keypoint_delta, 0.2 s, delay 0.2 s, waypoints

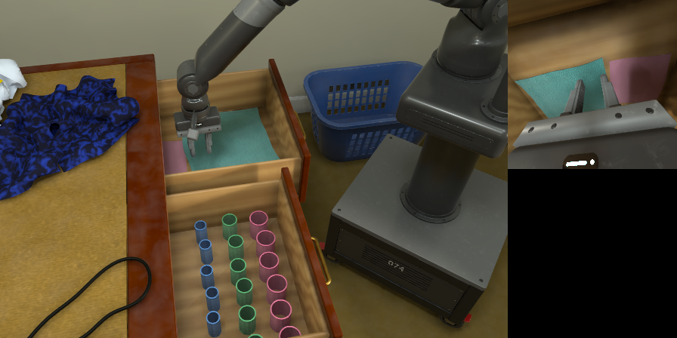R -141 887 905, 1 100 -3, -97 0 -26, 32. Camera 977, 0 73 69, 100 0 0

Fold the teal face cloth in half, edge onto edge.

R491555494498500502498500502
